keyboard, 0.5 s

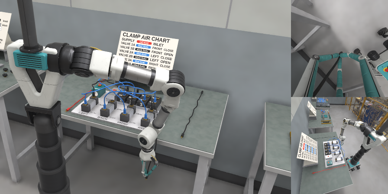R 68 1174 1224, 6 99 14, -100 7 -7, 3, tips 0 -8 200, 7 4 199, -7 5 200. Base. Camera 1803, 2 48 87, 100 -5 0

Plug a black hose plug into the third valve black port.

> x3
